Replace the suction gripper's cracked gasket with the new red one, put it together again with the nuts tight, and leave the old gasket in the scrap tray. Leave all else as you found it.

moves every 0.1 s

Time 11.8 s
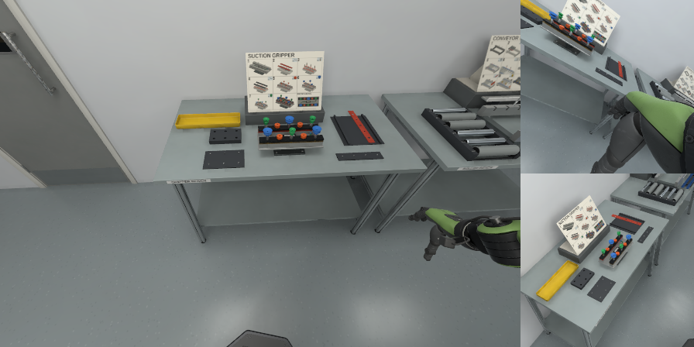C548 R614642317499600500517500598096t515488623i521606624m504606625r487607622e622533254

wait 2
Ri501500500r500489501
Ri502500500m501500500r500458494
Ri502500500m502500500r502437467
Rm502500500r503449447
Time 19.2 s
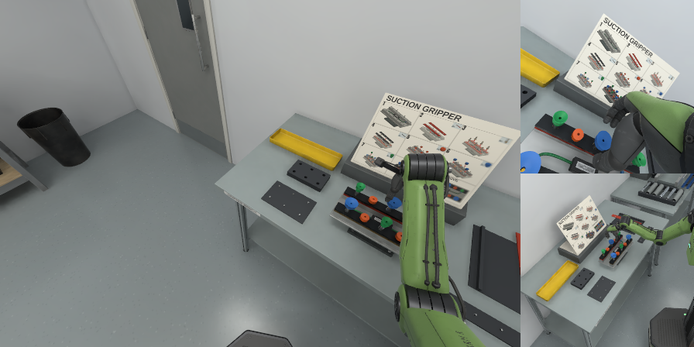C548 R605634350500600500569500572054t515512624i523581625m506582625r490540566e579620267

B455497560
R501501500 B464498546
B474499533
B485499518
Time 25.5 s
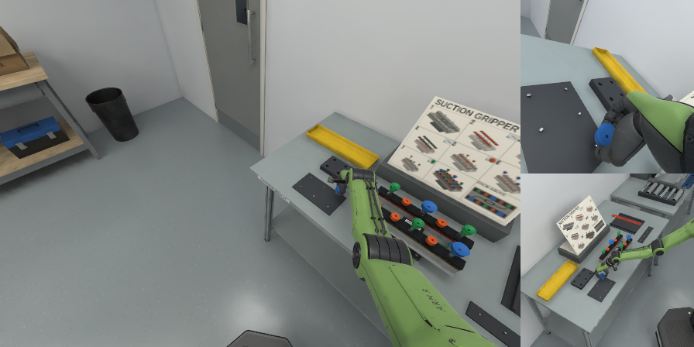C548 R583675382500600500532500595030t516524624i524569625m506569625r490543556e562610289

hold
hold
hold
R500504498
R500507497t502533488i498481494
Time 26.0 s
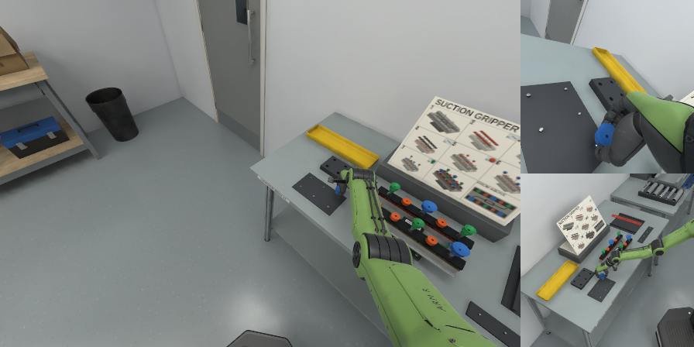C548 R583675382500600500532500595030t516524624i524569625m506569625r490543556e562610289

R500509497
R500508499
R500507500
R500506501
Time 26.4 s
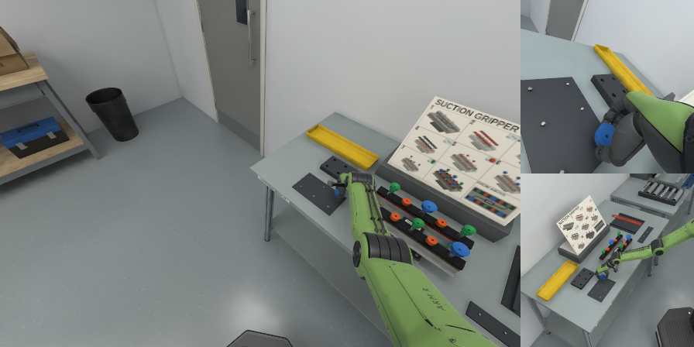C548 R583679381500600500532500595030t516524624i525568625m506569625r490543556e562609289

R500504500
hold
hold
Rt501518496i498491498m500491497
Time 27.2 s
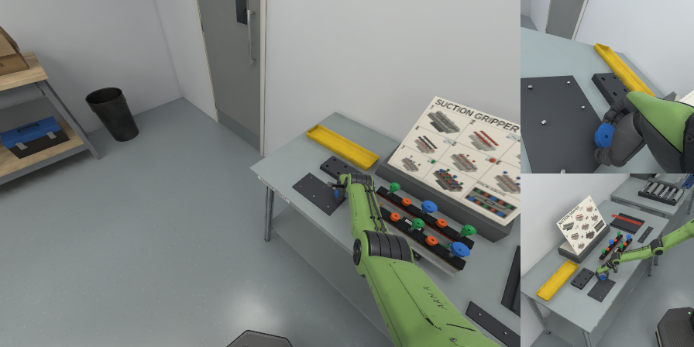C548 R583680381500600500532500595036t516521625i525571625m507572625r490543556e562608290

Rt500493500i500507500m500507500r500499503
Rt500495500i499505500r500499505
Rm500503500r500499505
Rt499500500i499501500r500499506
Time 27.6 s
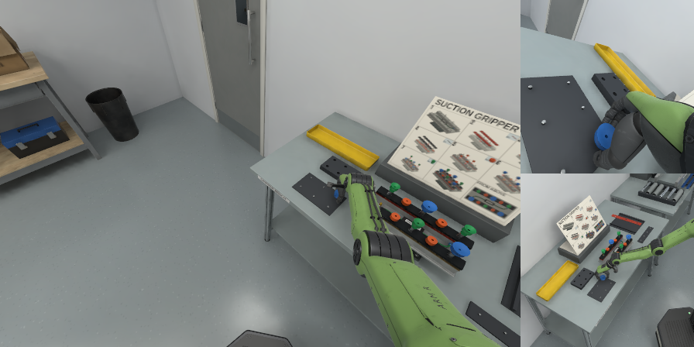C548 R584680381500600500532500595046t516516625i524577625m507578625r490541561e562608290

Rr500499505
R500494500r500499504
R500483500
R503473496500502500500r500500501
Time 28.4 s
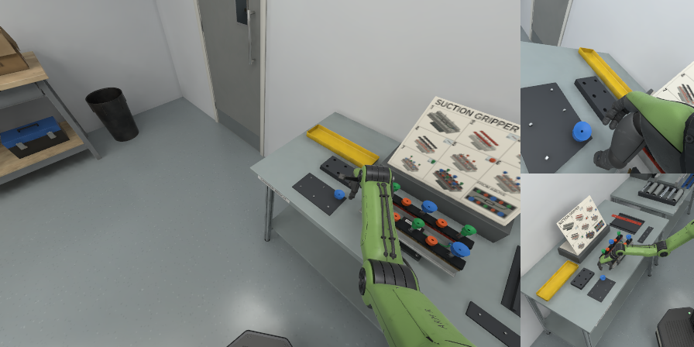C548 R590661371500600501542499591046t515516625i524577625m507578625r490540566e565618279

R530473463499514500500
R533478462499516500500
R535482461499518500500
R535485461500519500500
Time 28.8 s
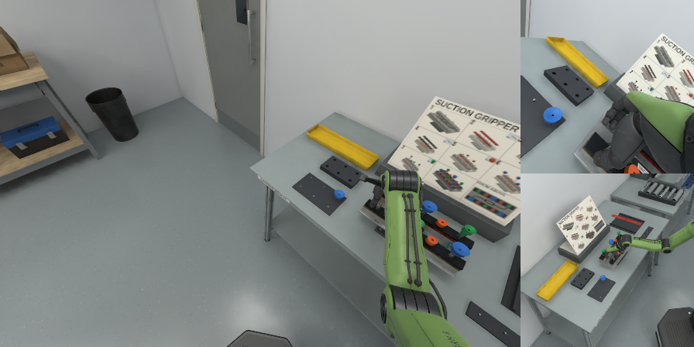C548 R603652356500600500562500579046t515516625i524577625m507578625r490540566e573623267

R534486463500519500500
R532487466499519500500
R530488468499519500500
R528489470499518500500
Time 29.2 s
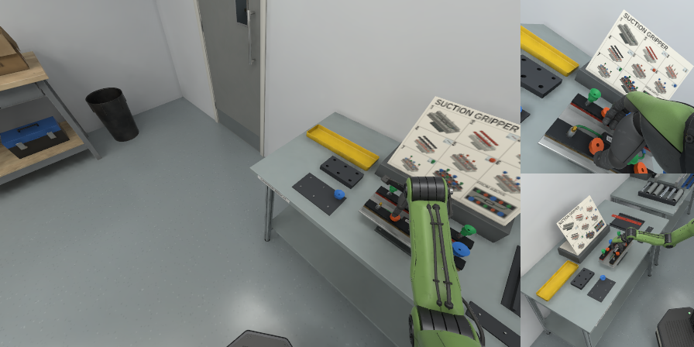C548 R616647342500600501580500560046t515516625i524577625m507578625r490540566e583622258

R527491471499518500500
R523496475499516500500
R518503481500512500500
R511510488
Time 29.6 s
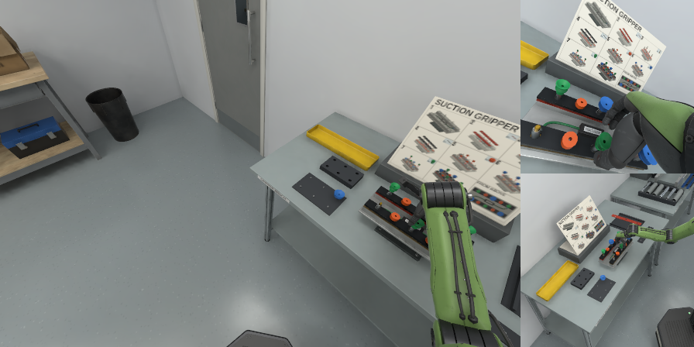C548 R624647333500600501591500542046t515516625i524577625m507578625r490540566e590620252

R505516494
R501515498499498500500
R500508500
hold
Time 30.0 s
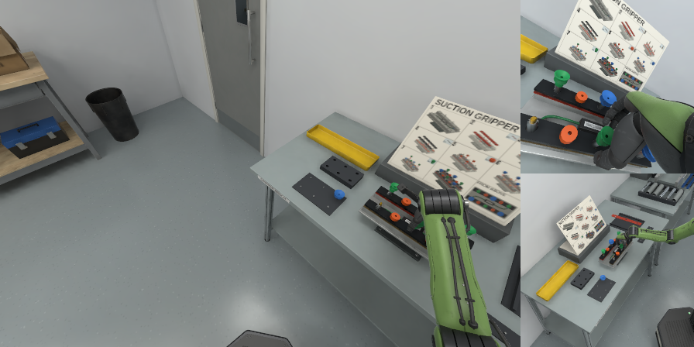C548 R625651332500600499590500544046t515516625i524577625m507578625r490540566e590621250

hold
Rt500505500i500496500m500496500
Ri500495500m500495500
Rt500505500i500495500m500495500
Rt500505500i500495500m500495500
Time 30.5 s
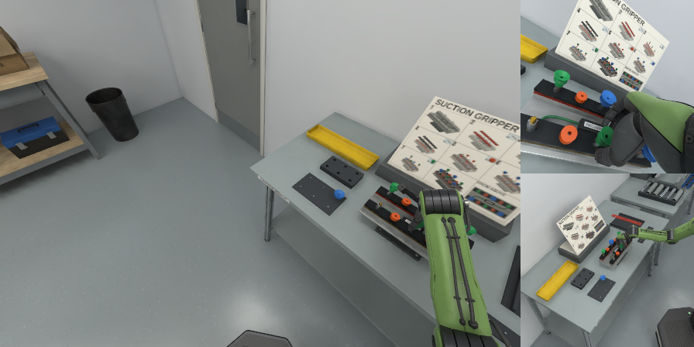C548 R625651332500600500590500544036t515521625i524572625m506572625r490540566e590621250

Rt500505500i500495500m500495500
Rt500505500i500495500m500495500
Rt500505500i500495500m500495500
Rt500505500i500495500m500495500
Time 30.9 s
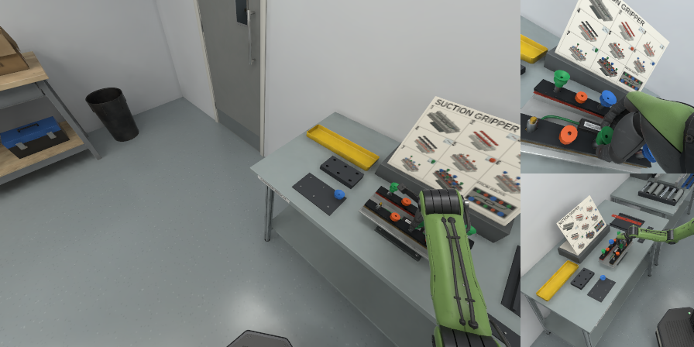C548 R625651332500600500590500544024t515527625i524566626m506566625r490540566e590621250

Rt500505500i500495500m500495500
Rt500502499i500499499m500499499
Rt501514496i499494498m499494497r500500499
Rt503527490i498488496m499488494r500500497
Rt504535485i497483494m499484493
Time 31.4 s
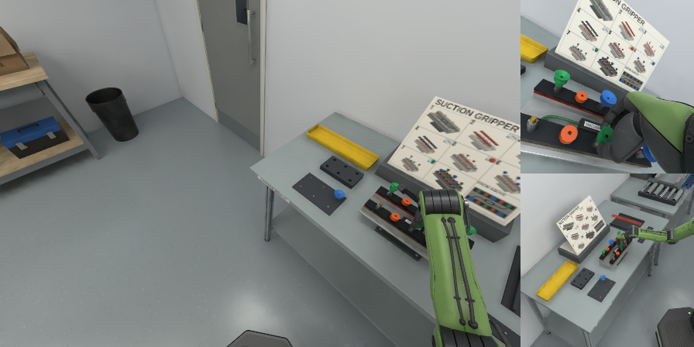C548 R625651332500600499590500544019t515529624i524564625m506564625r490541564e590621250

Rr500500497
Ri497483494m500484493r500500497
hold
Rr500501497
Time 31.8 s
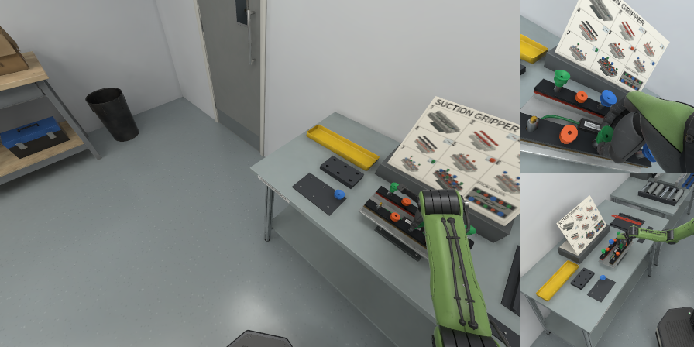C548 R625651332500600500590500544019t515530624i524564625m507564625r490541560e589621250

Rr500501497
hold
Rr500501497
R500498501
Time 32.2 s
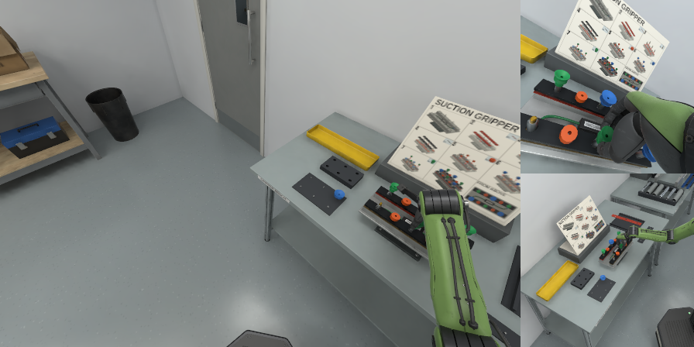C548 R625651332500600500590500544019t515530624i524564625m507564625r490542557e590621250

hold
hold
R500494500501501500500
R500489500501502500500
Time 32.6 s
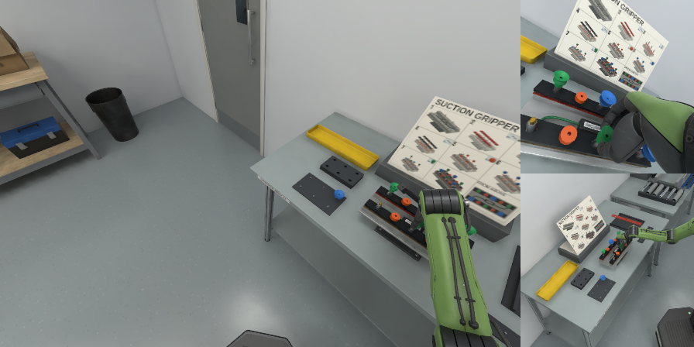C548 R625650332500600500590500543019t515530624i524564625m507564625r490542556e590621250

R499484500500502500500
R497484501
R492487505500497500500
R485492509500493500500
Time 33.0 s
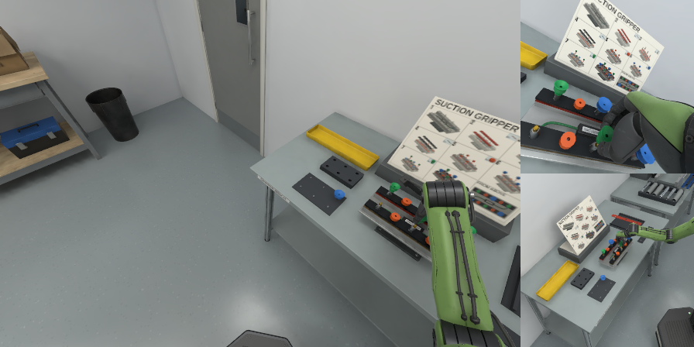C548 R623644333500600500590500544019t515530624i524564625m507564625r490542556e590620252

R476500513500487500500
R470506516500484500500
R467510519500482500500
R465511520500482500500
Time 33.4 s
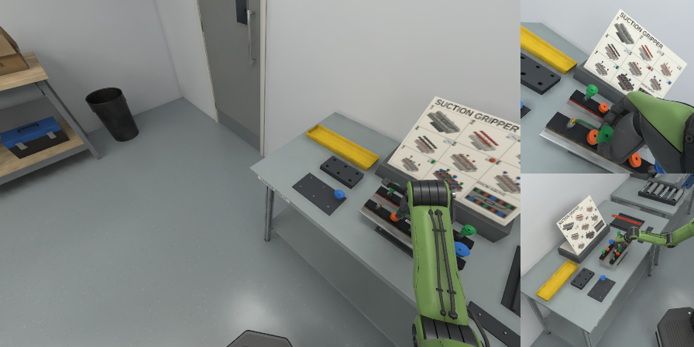C548 R611647340500600500577500563019t515530624i524564625m507564625r490542556e584623255

R464511521500482500500
R463511521500482500500
R461512522500482500500
R459512523500482500500
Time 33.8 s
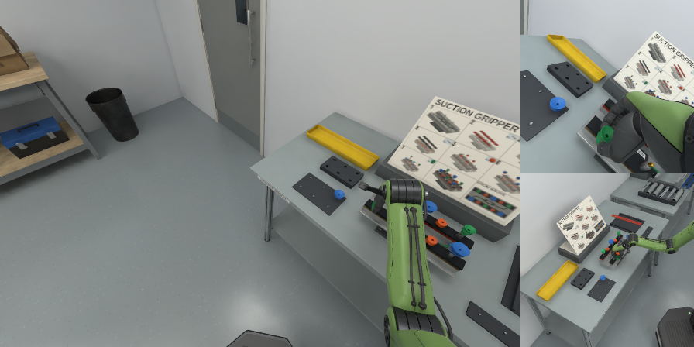C548 R596652349500600500558500581019t515530624i524564625m507564625r490542556e574627259

R458512524501482500500
R457513525501482500500
R458516529500482500500
R460517533500483500500
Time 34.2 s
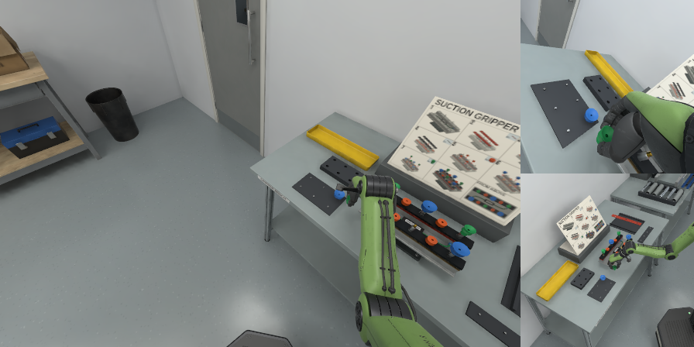C548 R579657360500600500535500594019t515530624i524564625m507564625r490542556e562627265

R462519536500485500500
R464520537501487500500
R466519537501488500500
R468518534501489500500
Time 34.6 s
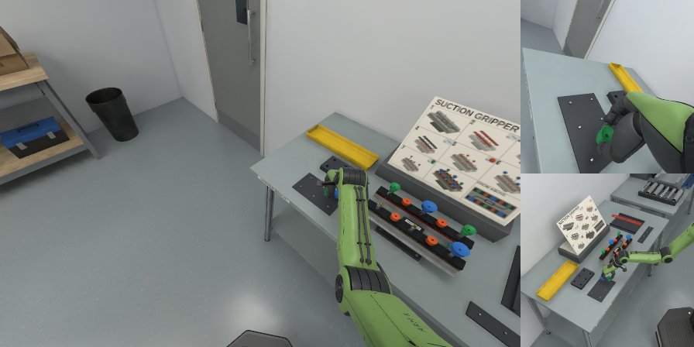C548 R565665375500600500517500599019t515530624i524564625m507564625r490542556e553622277

R473518529500492500500
R479518522500494500500
R488517513
R495516505501499500500
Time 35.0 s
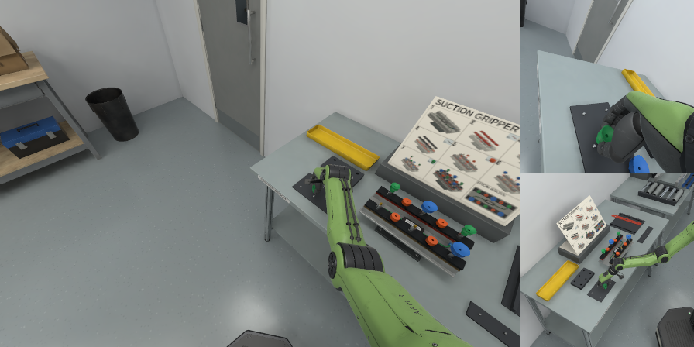C548 R558673382500600500509500600019t515530624i524564625m507564625r490542556e550615286

R500511500
hold
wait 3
R500500500
hold
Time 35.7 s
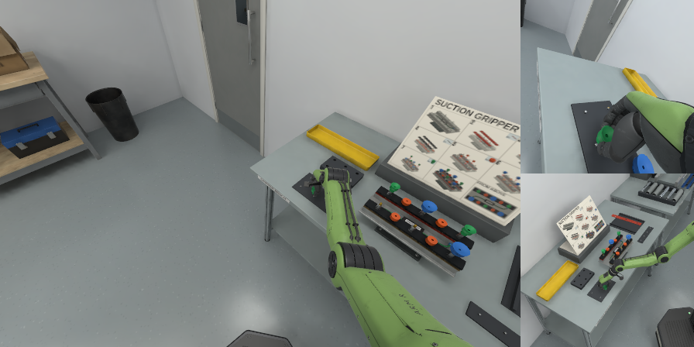C548 R558675383500600500509500600019t515530624i524564625m507564625r490542556e550614286

R500504499
R501507498
R501509498
R500508499
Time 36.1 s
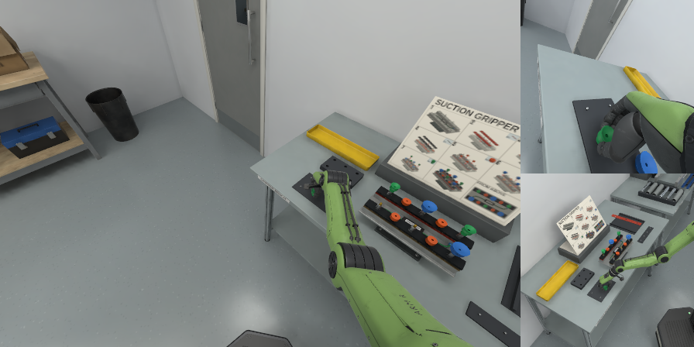C548 R558678382500600500510500600019t515530624i524564625m507564625r490542556e550615286

R500507500
R500506501
R500504500
R500502500
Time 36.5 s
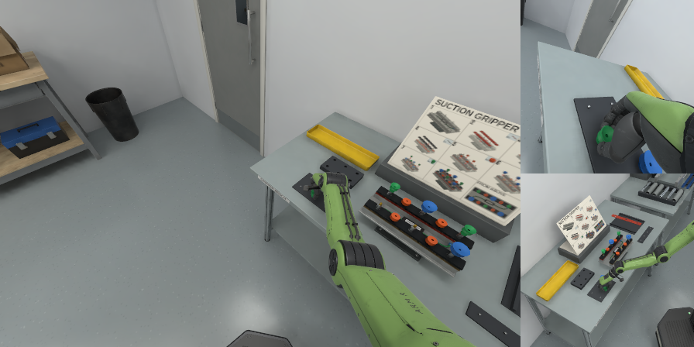C548 R558680382500600500510500600019t515530624i524564625m507564625r490542556e550614287

hold
hold
Rt503525491i498486496m499487495r500501500
Rt501509498i499495499m500496499r500501500
Rt500499500i500501500m500501500r500499500
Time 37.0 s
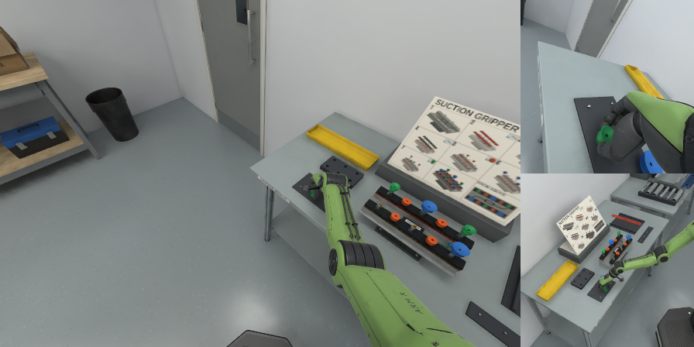C548 R558680382500600500510500600020t515530624i524564626m506564625r490543556e550614287

Rt500498500i500502500m500502500r500499500
Rt500497500i500503500m500503500
Rt500497500i500504500m500504500
Rt500488500i500512500m500512500r500499504
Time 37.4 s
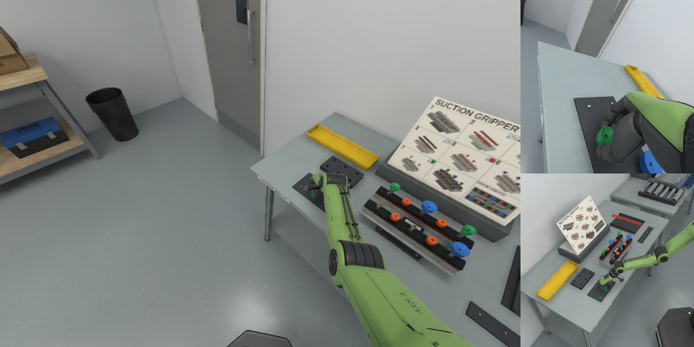C548 R558680382500600500510500600027t515526624i524568626m506568625r490542556e550614287

Rt500486500i500513500m500513500r500499505
Rm500510500r500499505
Rr500499506
Rr500499505
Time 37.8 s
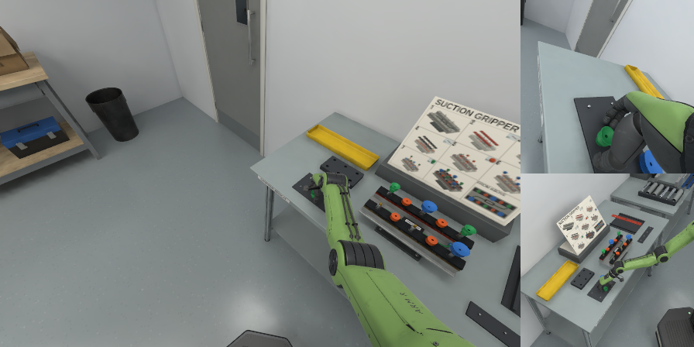C548 R558680382500600500510500600053t515513624i524580626m507581625r490541562e550614287

Ri500501500
R500498500
R500489500r500500501
R502479499500501500500
